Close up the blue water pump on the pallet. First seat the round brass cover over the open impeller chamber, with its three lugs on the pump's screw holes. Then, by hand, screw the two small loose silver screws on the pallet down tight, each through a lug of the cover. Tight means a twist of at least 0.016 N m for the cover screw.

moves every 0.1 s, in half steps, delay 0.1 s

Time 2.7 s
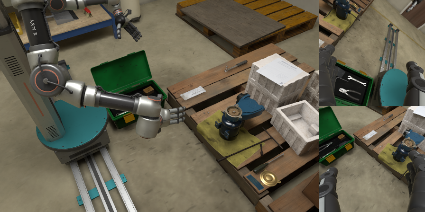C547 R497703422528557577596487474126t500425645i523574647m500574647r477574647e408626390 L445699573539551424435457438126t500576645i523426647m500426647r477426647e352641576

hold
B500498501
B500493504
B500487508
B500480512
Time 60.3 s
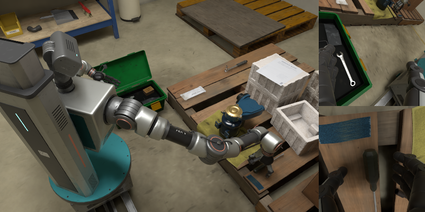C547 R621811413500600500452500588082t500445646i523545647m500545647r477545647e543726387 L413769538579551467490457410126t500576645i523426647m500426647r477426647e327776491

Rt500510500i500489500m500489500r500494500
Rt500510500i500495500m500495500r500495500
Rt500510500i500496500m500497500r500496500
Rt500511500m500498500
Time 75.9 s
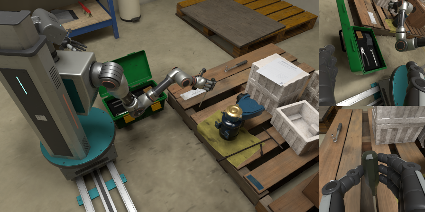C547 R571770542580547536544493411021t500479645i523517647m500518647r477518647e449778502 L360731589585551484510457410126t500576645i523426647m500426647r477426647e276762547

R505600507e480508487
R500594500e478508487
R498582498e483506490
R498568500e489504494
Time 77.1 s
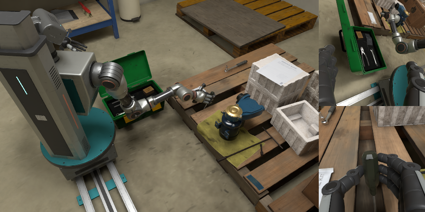C547 R572802544581547536544493411021t500479645i523517647m500518647r477518647e444780499 L360731589585551484510457410126t500576645i523426647m500426647r477426647e276762547

R500514500
R500514500
R500512500
R500508500
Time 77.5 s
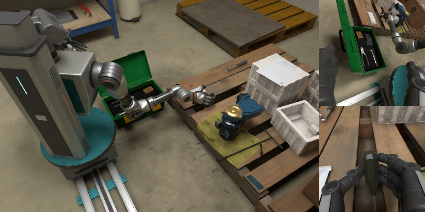C547 R572805544581547536544493411021t500479645i523517647m500518647r477518647e444780499 L360731589585551484510457410126t500576645i523426647m500426647r477426647e276762547

R500504500
hold
hold
R496498501
R490496501
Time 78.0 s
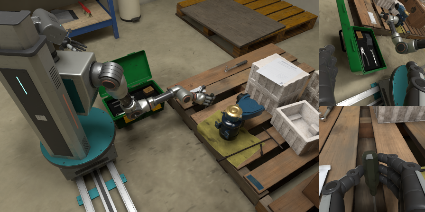C547 R572806544581547536544493411021t500479645i523517647m500518647r477518647e444779499 L360731589585551484510457410126t500576645i523426647m500426647r477426647e276762547

R488496502
R488498502
R486500502
R486500502r500487495
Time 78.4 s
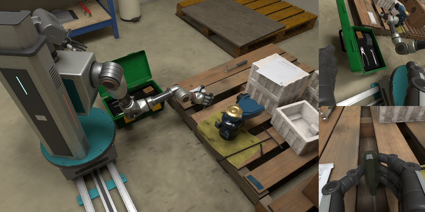C547 R570805544581547536544493411021t500479645i523517647m500518647r477518647e442780500 L360731589585551484510457410126t500576645i523426647m500426647r477426647e276762547

R486500502
R488500500
R492500501
hold
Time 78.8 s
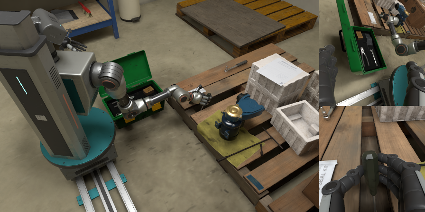C547 R567805544581547536544493411021t500479645i523517647m500518647r477518647e439780500 L360731589585551484510457410126t500576645i523426647m500426647r477426647e276762547

hold
hold
R505500493500502500500
R508500487502504500500
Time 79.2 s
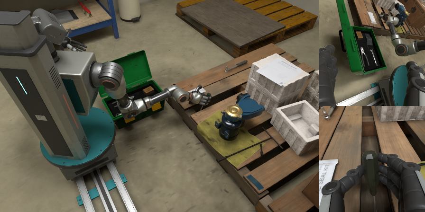C547 R567805544581547536544493411021t500479645i523517647m500518647r477518647e439780500 L360731589585551484510457410126t500576645i523426647m500426647r477426647e276762547

R504500484
R500498486502502502500
R497498494502504502500
R496500501502504502500
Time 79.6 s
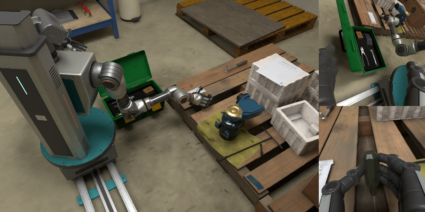C547 R567805541581547535542495409021t500479645i523517647m500518647r477518647e438780500 L360731589585551484510457410126t500576645i523426647m500426647r477426647e276762547

R495500503502504500500
R495500503502504500500
R495500503
R495500503502502502500
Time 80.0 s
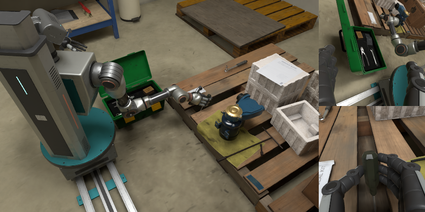C547 R566805542582547533540496408021t500479645i523517647m500518647r477518647e437779502 L360731589585551484510457410126t500576645i523426647m500426647r477426647e276762547

R497498506504504503500
R497498506
R497500504502502500500
R497500504502504500500
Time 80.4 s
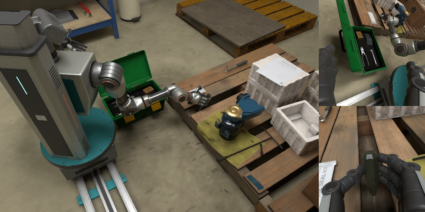C547 R566805543582548533538499407021t500479645i523517647m500518647r477518647e436779505 L360731589585551484510457410126t500576645i523426647m500426647r477426647e276762547

R497498504
R497500504502502500500
R497500504
hold
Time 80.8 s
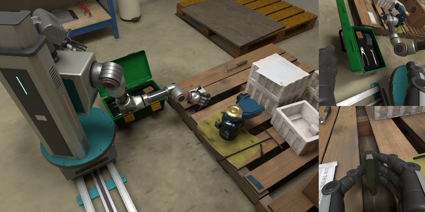C547 R565805544582547532536500407021t500479645i523517647m500518647r477518647e435778506 L360731589585551484510457410126t500576645i523426647m500426647r477426647e276762547

hold
hold
R500500498502502502500
R501500496504504503500
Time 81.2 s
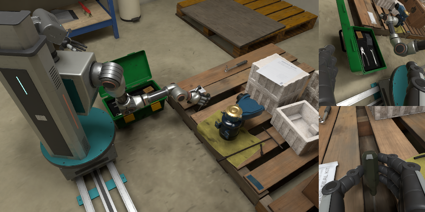C547 R565805544582547532536500407021t500479645i523517647m500518647r477518647e435778507 L360731589585551484510457410126t500576645i523426647m500426647r477426647e276762547

R499500496506504503500
R498500498506504503500
R501500496508506503500
R501500496508506503500
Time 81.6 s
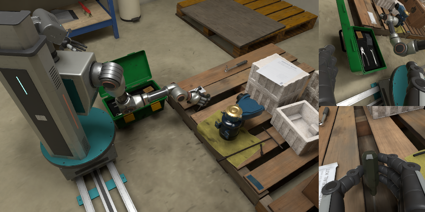C547 R565805543582548531532506405021t500479645i523517647m500518647r477518647e435777509 L360731589585551484510457410126t500576645i523426647m500426647r477426647e276762547

R499500496508506503500
R499502496508506503500
R499502496508506503500
R499500496508506503500
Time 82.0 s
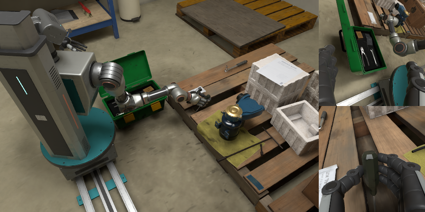C547 R565806542582548530528511405021t500479645i523517647m500518647r477518647e434776510 L360731589585551484510457410126t500576645i523426647m500426647r477426647e276762547

hold
hold
R500502500
hold
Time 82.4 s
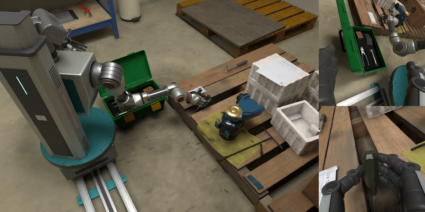C547 R565806541582548530526514405021t500479645i523517647m500518647r477518647e434776511 L360731589585551484510457410126t500576645i523426647m500426647r477426647e276762547

R498500498502500500500
R497500495508502501500
R493500491512506502500e489504490
R490502488514506500500e487504490
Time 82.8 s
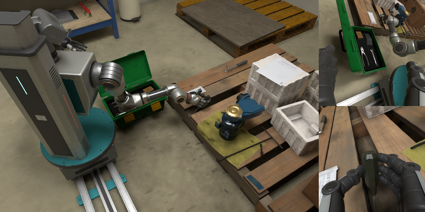C547 R564806541583547530525518405021t500479645i523517647m500518647r477518647e433776511 L360731589585551484510457410126t500576645i523426647m500426647r477426647e276762547

R489502490514506500500e487502494
R495500493510504501500e492500499
hold
hold
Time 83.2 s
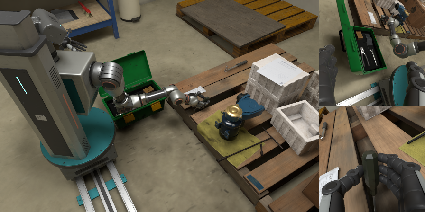C547 R563806539583545531521526406021t500479645i523517647m500518647r477518647e431777509 L360731589585551484510457410126t500576645i523426647m500426647r477426647e276762547

R519500509495498507500
R538498517490496517500
R546496521487494520500
R544498518487494520500
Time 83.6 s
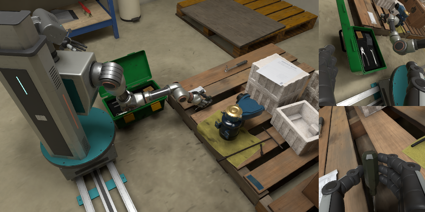C547 R568807541579553531521523405021t500479645i523517647m500518647r477518647e437776512 L360731589585551484510457410126t500576645i523426647m500426647r477426647e276762547

R542498518489494521500
R539498522489494519500
R537500521489494519500
R537504521489494521500e569474510
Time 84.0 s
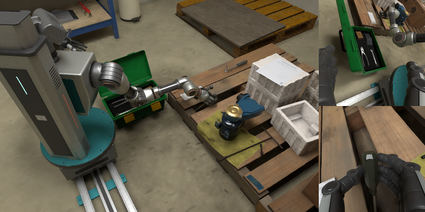C547 R578807546568568528523517404021t500479645i523517647m500518647r477518647e455770517 L360731589585551484510457410126t500576645i523426647m500426647r477426647e276762547

R537504521489494521500e571470510
R532504519490494517500e563466511
R519500511494496511500
hold
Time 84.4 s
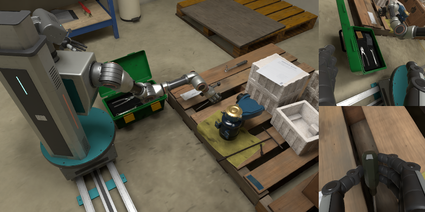C547 R584808550558577526524514404021t500479645i523517647m500518647r477518647e466765518 L360731589585551484510457410126t500576645i523426647m500426647r477426647e276762547

R500500500500500500500
hold
hold
R508470487
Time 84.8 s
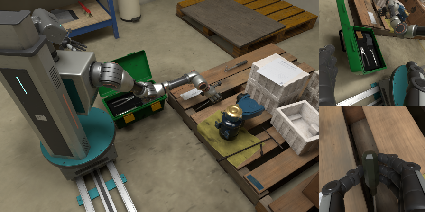C547 R584808550557578526525514404021t500479645i523517647m500518647r477518647e468764519 L360731589585551484510457410126t500576645i523426647m500426647r477426647e276761547

R516436474
R517408464
R512396461
R493386463
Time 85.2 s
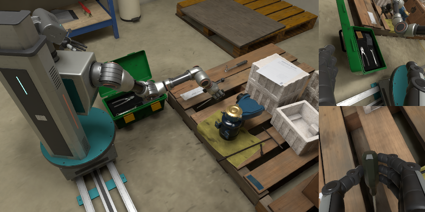C547 R587790543558578526525514404021t500479645i523517647m500518647r477518647e471761520 L360731589585551484510457410126t500576645i523426647m500426647r477426647e276761547

R469390465496498499500
R435422461486482496500e471522492
R410458453475464490500
R405486454463452491500
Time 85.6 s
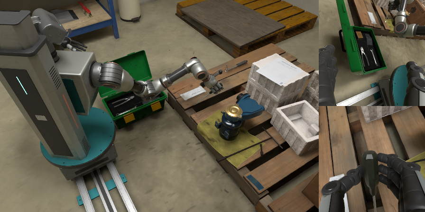C547 R577774535558578526533506406021t500479645i523517647m500518647r477518647e468762521 L360731589585551484509457410126t500576645i523426647m500426647r477426647e276762547

R413498459456446494500
R420504465456442498500
R426506467458440500500
R430504468458440500500e495530423
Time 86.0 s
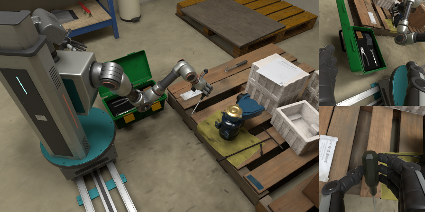C547 R558773527552582523567477430021t500479645i523517647m500518647r477518647e460773508 L360731589585551484510457410126t500576645i523426647m500426647r477426647e276762547

R432504468459440502500
R434504468461438503500
R440504469463438503500
R451502475471446504500e518508414
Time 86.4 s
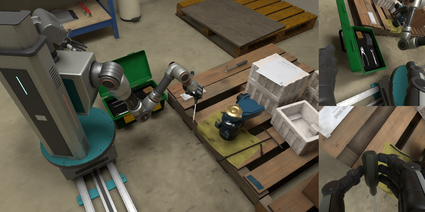C547 R543774520543588518589462475021t500479645i523517647m500518647r477518647e458778492 L360731589585551484510457410126t500576645i523426647m500426647r477426647e276762547

R460502480477456505500e553492352
R464502483479460505500e571472326
R456506480477454505500e562458345
R445508476475442507500e551450368
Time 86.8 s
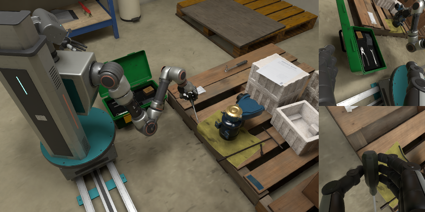C547 R534774515536592514592462513021t500479645i523517647m500518647r477518647e467777463 L360731589585551484510457410126t500576645i523426647m500426647r477426647e276762547

R441510474475434509500e550436376
R441512474474432511500e555418381
R439518475476432511500e556404391
R439522477478432513500e556396405
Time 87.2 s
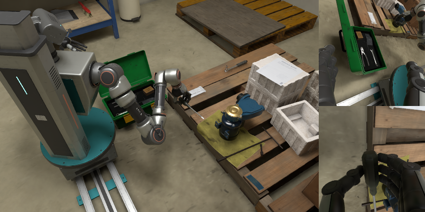C547 R519778509524597509571476566021t500479645i523517647m500518647r477518647e482757430 L360731589585551484510457410126t500576645i523426647m500426647r477426647e276762547

R439526477480430513500e542410429
R439530477482430514500e481500479
R438536479484430514500e418586525
R440544483486430516500e408590534
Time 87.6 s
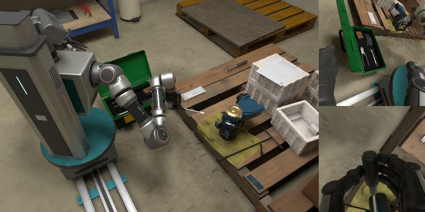C547 R507783505513599505535491593021t500479645i523517647m500518647r477518647e484750422 L360731589585551484510457410126t500576645i523426647m500426647r477426647e276762547

R439552487488430516500e458524496
R439558487490430515500e524450457
R437568487492430515500e545432450
R433580487494430517500e532452470
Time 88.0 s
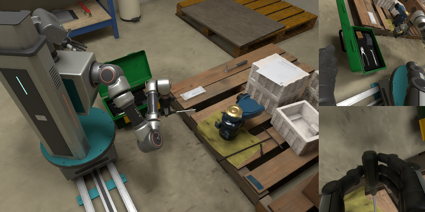C547 R494795502501600500482500598021t500479645i523517647m500518647r477518647e475756421 L360731589585551484510457410126t500576645i523426647m500426647r477426647e276762547

R432592493496448514500e504486488
R433602501499476508500e478516501
R446610513e468536516
R464616527e469548532
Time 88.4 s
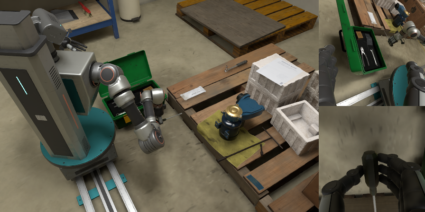C547 R478819502493600495453501588021t500479645i523517647m500518647r477518647e476754420 L360731589585551484510457410126t500576645i523426647m500426647r477426647e276762547

R479608537e476548541
R488594539e482542544
R495574534e485534538
R498556526
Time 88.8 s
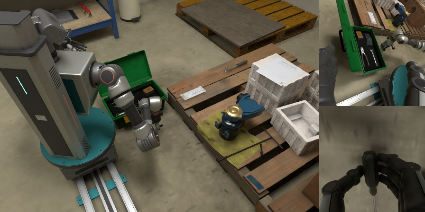C547 R475839509493600495453501588021t500479645i523517647m500518647r477518647e472762427 L360731589585551484510457410126t500576645i523426647m500426647r477426647e276762547

R498534516
R499514506
hold
R500498500
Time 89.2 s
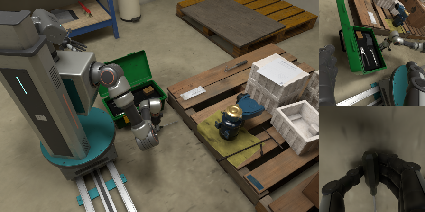C547 R475845512493600496454500589021t500479645i523517647m500518647r477518647e470766432 L360731589585551484510457410126t500576645i523426647m500426647r477426647e276762547

hold
hold
R509504505
R519506509502500498500
R521508511
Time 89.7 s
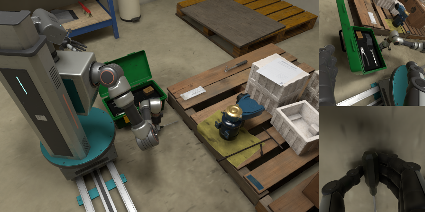C547 R476845512493600496454500589021t500479645i523517647m500518647r477518647e471766432 L360731589585551484510457410126t500576645i523426647m500426647r477426647e276762547

R521508511
R521504511
R519502509
R519500509
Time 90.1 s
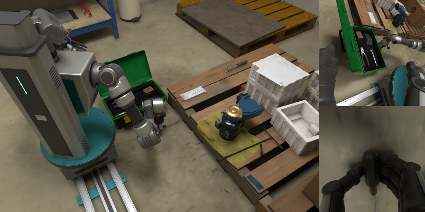C547 R481847514494600497454500589021t500479645i523517647m500518647r477518647e473766435 L360731589585551484510457410126t500576645i523426647m500426647r477426647e276762547

R517500508
R509500505
hold
hold
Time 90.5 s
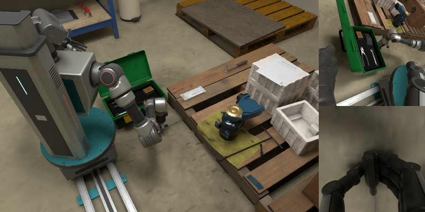C547 R484847516494600497454500589021t500479645i523517647m500518647r477518647e474766436 L360731589585551484510457410126t500576645i523426647m500426647r477426647e276762547

R507500505500498498500
R517500510
R524498514
R528498514
R530500516
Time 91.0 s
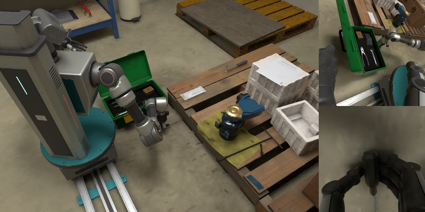C547 R488847518495600497453500588021t500479645i523517647m500518647r477518647e477766439 L360731589585551484510457410126t500576645i523426647m500426647r477426647e276762547

R532500517
R536498519
R536498519
R536498519
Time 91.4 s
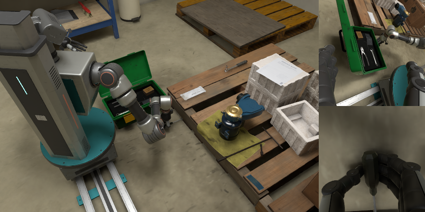C547 R495847522495600497453500588021t500479645i523517647m500518647r477518647e481765444 L360731589585551484510457410126t500576645i523426647m500426647r477426647e276762547

R534500517
R532500517
R528500514
R524498514
